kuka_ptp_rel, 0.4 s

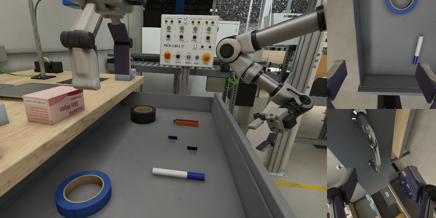R joints 74 32 137 113 -100 -126, 296 -220 61, 74 55 -39, -47 0 -88, 72. L joints 130 -18 75 14 -55 5, 638 98 278, 0 0 -100, 0 -100 0, 96. Torso joints 680. Camera 537 324 325, 11 -94 -33, -99 -13 4

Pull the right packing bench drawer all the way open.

R: PTP_REL {A1 -3.75, A2 11.79, A3 0.33, A4 -10.13, A5 5.65, A6 -5.08}
R: GRIP(96.0)
L: PTP_REL {A1 -0.16, A2 0.14, A3 -0.17, A4 -0.10, A5 -0.05, A6 -0.04}
